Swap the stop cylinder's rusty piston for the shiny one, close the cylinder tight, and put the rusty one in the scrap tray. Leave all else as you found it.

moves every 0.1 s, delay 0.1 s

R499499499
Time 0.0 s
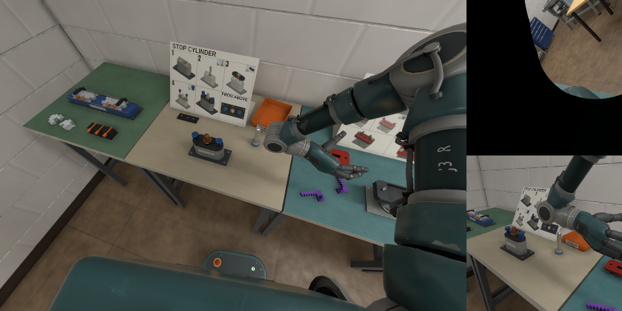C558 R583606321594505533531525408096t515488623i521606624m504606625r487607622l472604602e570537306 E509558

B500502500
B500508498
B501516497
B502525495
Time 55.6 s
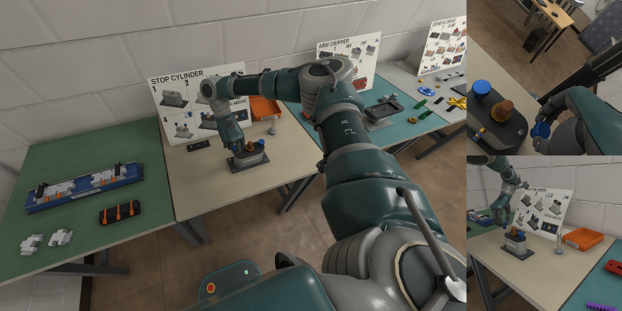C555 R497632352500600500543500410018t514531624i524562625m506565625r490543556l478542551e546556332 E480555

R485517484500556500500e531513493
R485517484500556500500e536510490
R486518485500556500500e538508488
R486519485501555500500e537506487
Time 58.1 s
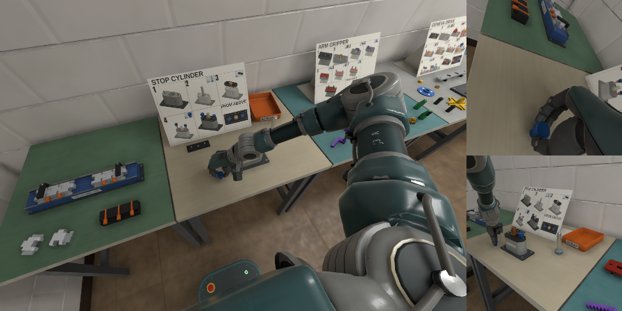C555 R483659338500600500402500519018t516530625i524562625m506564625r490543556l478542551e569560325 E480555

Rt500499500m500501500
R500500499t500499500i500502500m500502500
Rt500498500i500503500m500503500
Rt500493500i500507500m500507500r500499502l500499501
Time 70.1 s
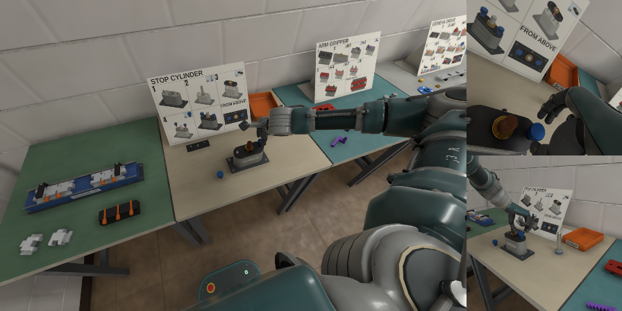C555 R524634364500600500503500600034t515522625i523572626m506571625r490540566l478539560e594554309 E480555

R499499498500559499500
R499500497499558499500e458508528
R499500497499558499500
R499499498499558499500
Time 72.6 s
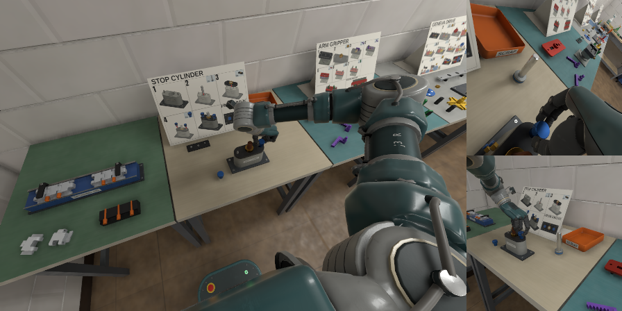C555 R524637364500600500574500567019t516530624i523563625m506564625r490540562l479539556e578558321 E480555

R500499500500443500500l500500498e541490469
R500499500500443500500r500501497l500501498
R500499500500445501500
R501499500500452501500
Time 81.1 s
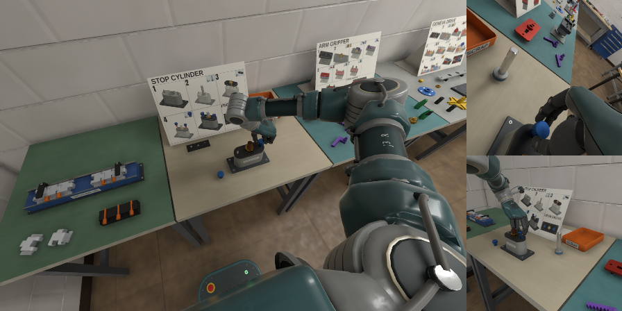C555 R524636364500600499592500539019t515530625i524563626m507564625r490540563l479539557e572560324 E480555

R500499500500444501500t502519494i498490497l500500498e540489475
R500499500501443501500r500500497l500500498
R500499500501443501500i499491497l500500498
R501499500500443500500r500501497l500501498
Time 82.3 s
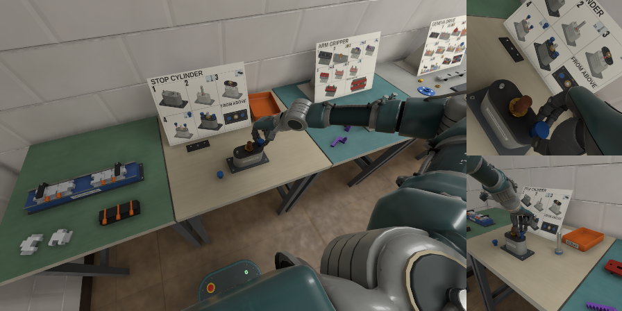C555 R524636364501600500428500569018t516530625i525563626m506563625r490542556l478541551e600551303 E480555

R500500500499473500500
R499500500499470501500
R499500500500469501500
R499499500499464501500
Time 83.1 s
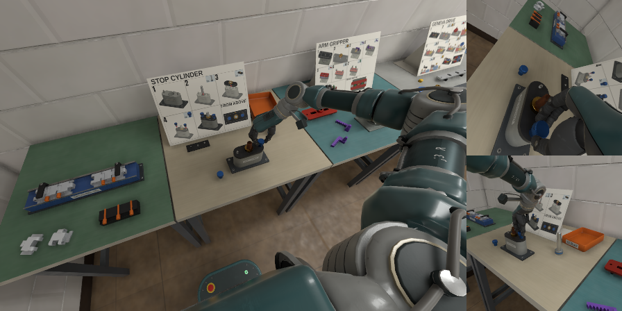C555 R524636364501600501402501480018t516530624i524564626m506563625r490543556l478542551e591557311 E480555

R498500499499442500500
R498499498499443500500
R498499498499443499500e453504524
R498500498499443499500t498517495m501494498
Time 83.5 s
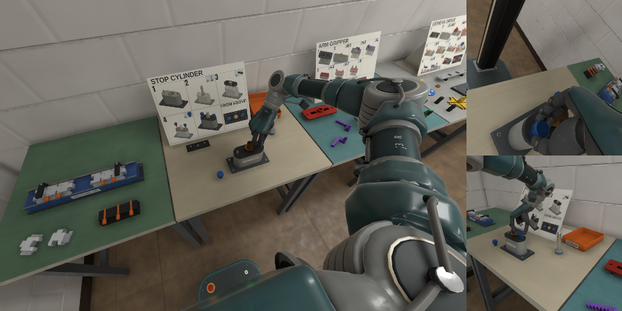C555 R524636364499600501446500416018t516531624i524564626m505563625r490543556l478542551e574560322 E480555

R498499498499442499500e462498515
R498499498499443500500
R498500498500443500500e478492508
R498499498500451499500
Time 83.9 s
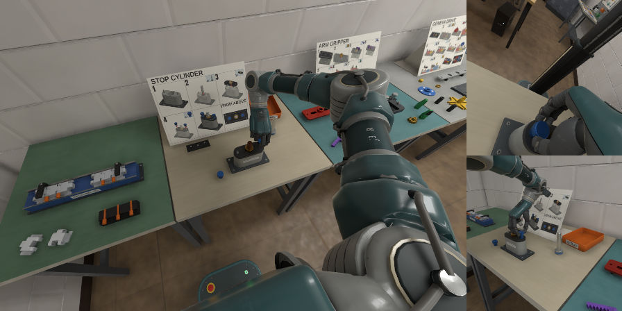C555 R525636364499600500523500403018t515530624i524563626m506564625r490543556l478542551e561559328 E480555

R498499498500471499500
hold
hold
R499499498500503500500t501515495i499491497m500494498
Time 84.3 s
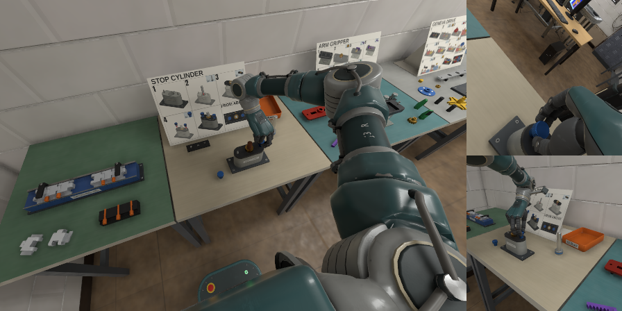C555 R525636364500600500563500422018t514530625i524563626m506564625r490543556l478542551e558556329 E480555

R499497498500507500500t500506498i500496499m500498499
R499495498500513500500t500499500i500501500m500501500
R499494498500520499500t500499500m500501500
R500494498500534499500t500498500i499502500m500501500e505502498
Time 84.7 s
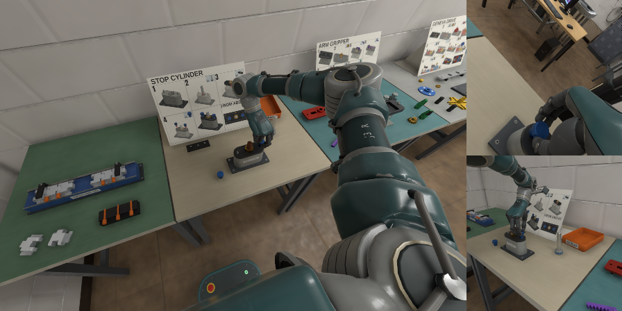C555 R524635364500600500556500417020t514529624i525563626m507565625r490543556l478542551e558557329 E480555

R500497499500548500500t500498500i499502500m500502500e512505496
R501499499500556500500t501496500i499505500m500505500
R501500499500558500500t501495500i500507499m500506500r500499502l500499501e530508488
R501499499500558500500i500505499m500504500r500498506l500498505
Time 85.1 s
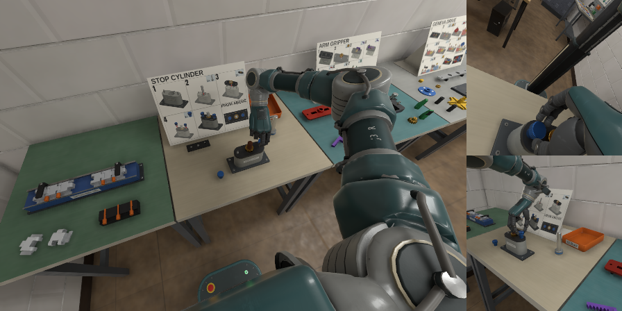C555 R524634364500600500499500400026t514526625i523567626m507567625r490543556l478542551e564558327 E480555

R500499498501558500500r500498504l500499504e541499480
R500500498501558500500r500498507l501499506
R500499498501558500500i500499500
R500500499501558500500r500500505l501499504e543494468
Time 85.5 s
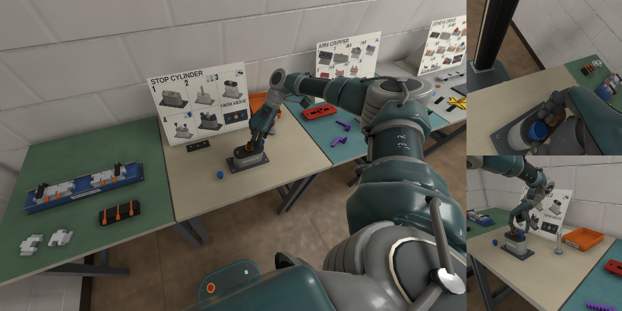C555 R524634364501600500427501431034t514523624i523572625m507571625r490541561l478540555e579558319 E480555

R499499499501556500500r500500502
R498499499501551500500
R499500498501545500500e523488479
R500500498501541500500
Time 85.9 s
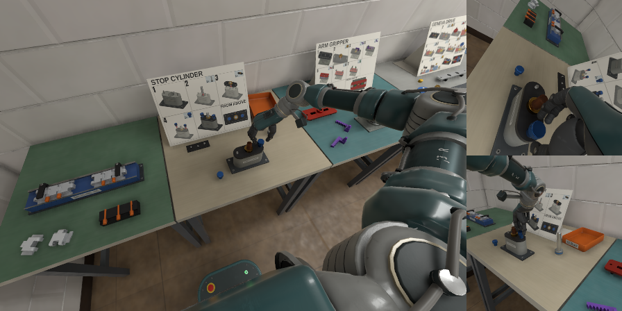C555 R524635365501600499400501502033t514522624i523571625m507571625r490540566l479539559e594556308 E480555

R500499498501535500500
R499499498501530500500
R499499498501527500500e502489496
R499499498500527500500
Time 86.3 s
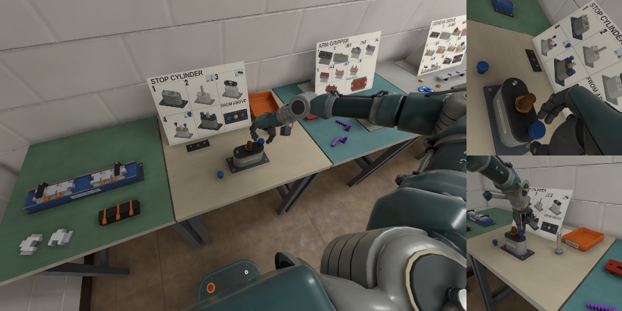C555 R524634365501600500413501550033t514522624i523571625m507571625r490540566l479539559e599551303 E480555

R498499498500527500500
R499500498500528500500
R500499499501529500500
R500499500501531500500
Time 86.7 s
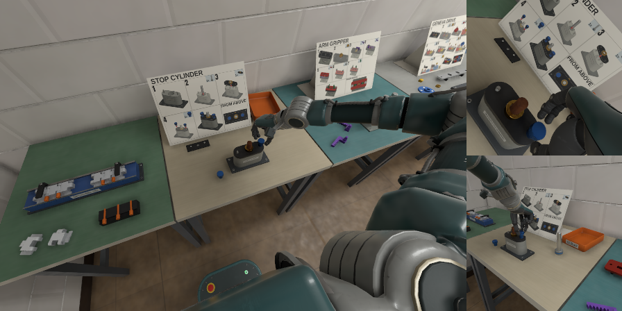C555 R524634364500600499437501578033t514522624i523571625m507571625r490540566l479539559e600549302 E480555

R499499499501537500500
R498499499500544500500e484504519
R498499499500551500500
R498499500501555499500
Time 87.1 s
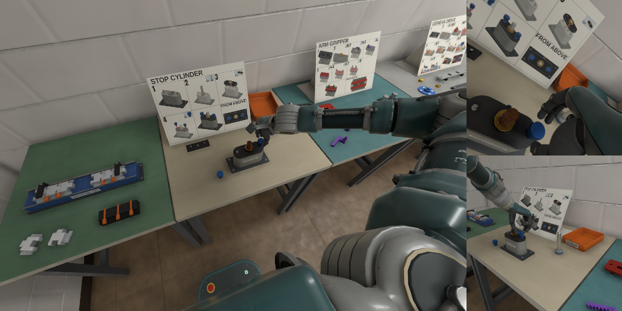C555 R524634364500600499483501599033t514522624i523571625m507571625r490540566l479539559e597552306 E480555

R498500499500558499500e461503534
R499500498500558499500
R499499498500558499500
R499500497499558499500e461509523
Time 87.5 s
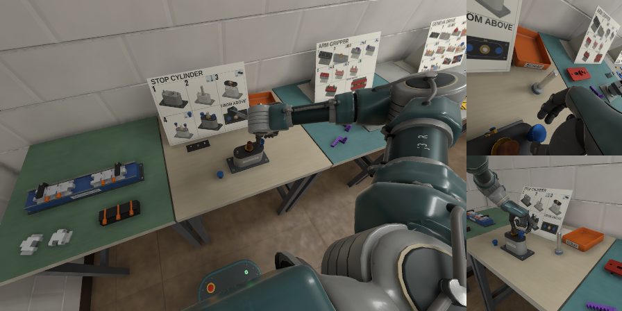C555 R524634365499600500558500582033t514522624i523571625m507571625r490540566l479539559e582554318 E480555

R499499498499558499500
R499499498499558499500
R499502497499549499500
R498505497499535500500e481510507
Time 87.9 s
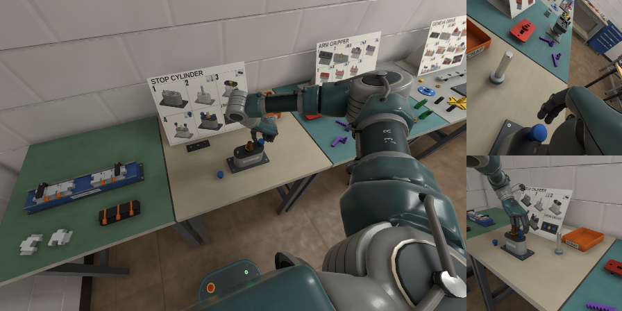C555 R525634365500600501599500515033t514522624i523571625m507571625r490540566l479539559e568558325 E480555

R499506497499520500500
R499502498
R499500498500502500500
R499499499
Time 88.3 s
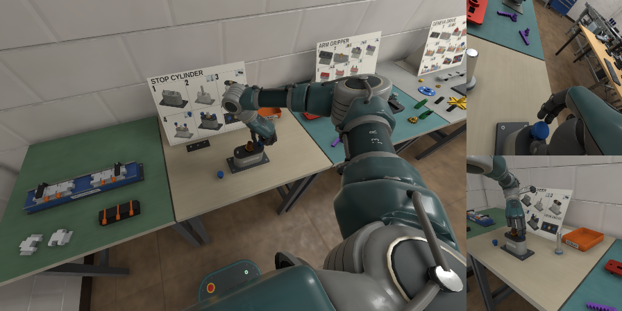C555 R525636364500600500598500481033t514522624i523571625m507571625r490540566l479539559e564561327 E480555

hold
Rt501504500i500497500m500497500
Rt501506500i500496500m500495500
Ri500496500
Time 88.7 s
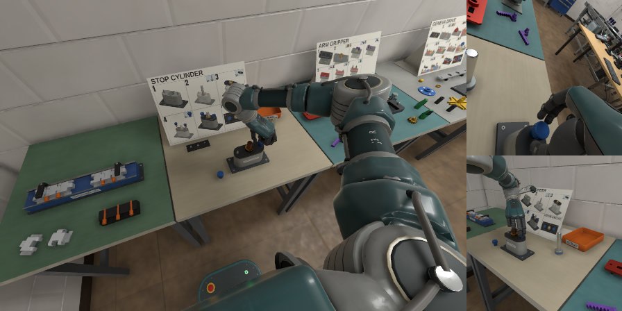C555 R524636364500600500598500481032t515523624i523570625m507571625r490540566l479539559e563561327 E480555

Rt500505500i500496500m500495500
Rt500504500i500496500m500495500
Rt500499500i500496500m500495500
R499499498500495500500t500499500i500498500m500500499
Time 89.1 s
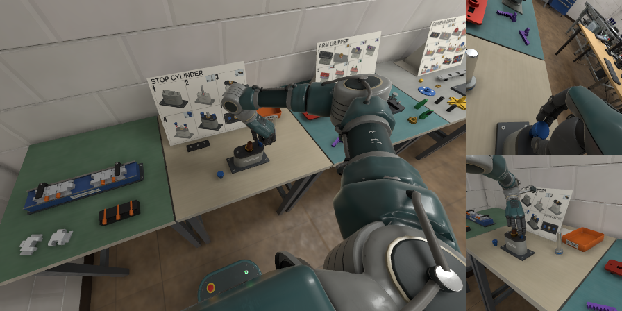C555 R524636364500600500598500481022t515528625i524565625m507565626r490540566l479539559e563561327 E480555

R499499499500476500500t500508498i500498499m500497498
R499499499500456500500t501515496i499495498m499494497r500500497l500500498
R500499499501445500500t501516496i499494498m499492498l501500497e528486489
R500499499501443501500t501516495i499493498m500492497r500500497
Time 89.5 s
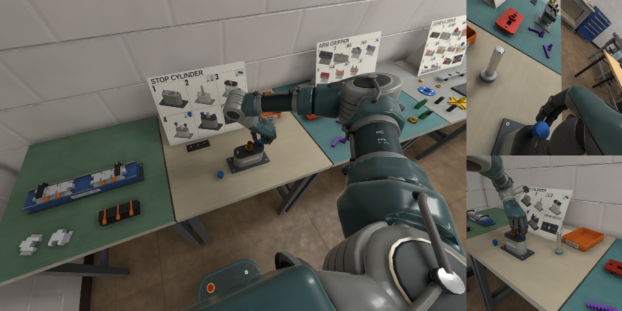C555 R524636364500600499598500521019t516530624i524564625m506564625r490540564l479539558e567560326 E480555

R500499499500443501500t501516495i499493498m500492497r500500497l501501497
R500499500500443500500e539490477
R500499500500443500500t500517495r500500497l500500498
R500499500500443500500r500501497l500500498
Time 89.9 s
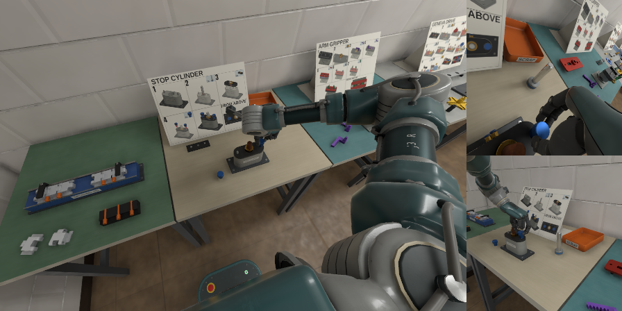C555 R524636364500600499553500585018t516529624i523563625m506563625r490540561l479540555e581555319 E480555

R501499500500443501500e539493468
R501499500501445501500r500501497l500501498
R501499500501452501500
R501500500500458501500
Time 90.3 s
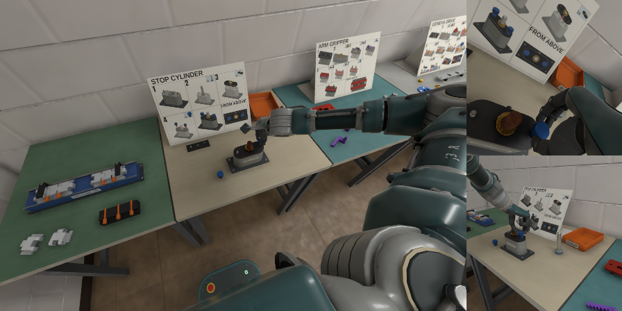C555 R524636364500600500478500597018t516530624i523563625m506563625r490541558l478540553e595552308 E480555

R500500500499463500500t499517494r500501499l500501499
R500500500500468501500
R500500501500474501500e496485503
R501500501500477501500t498517495r500501499l500501499
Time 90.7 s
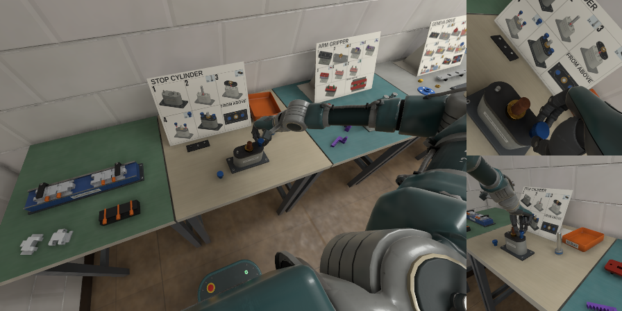C555 R524636364500600500434500575018t516530624i523563625m506563625r490542557l478541551e599550303 E480555

R500500501500477500500e497499503
R500500501500476500500
R500500501499473500500
R500500501499470500500
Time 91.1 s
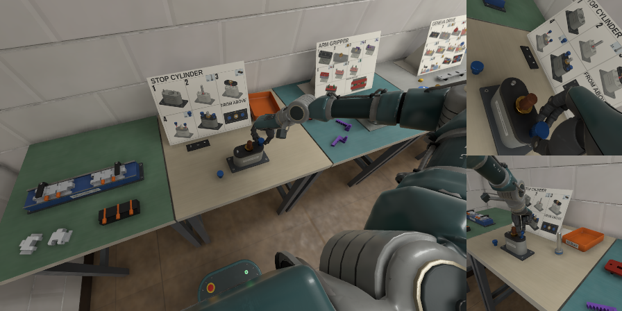C555 R524635364501600501413500549018t516530624i523563625m506563625r490542556l478542551e598548305 E480555

R500499501499468501500
R500499500499462501500
R499500500499454501500e480527517
R499500500499447501500
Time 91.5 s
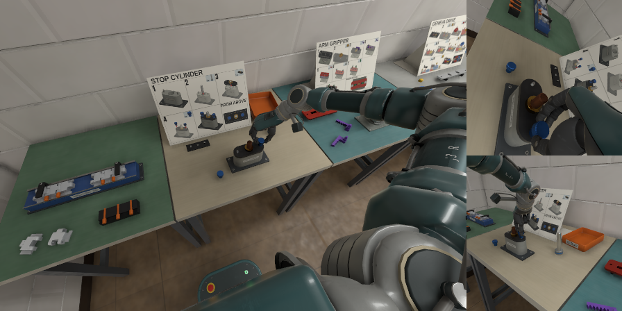C555 R524635364501600501400501501018t516530624i524564625m506564625r490542556l478542551e595553308 E480555

R499500500499445501500
R498500500499443500500t497515495e454508534
R498499499499443500500
R498499499499443500500
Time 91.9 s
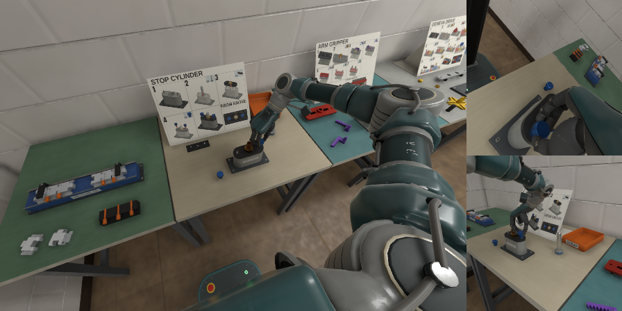C555 R524636365500600501428501431018t516531624i524564625m506564625r490542556l478542551e582561318 E480555

R498500499499443500500e454498523
R497500499499443499500
R497499498499443499500
R498499498499443499500e472494510
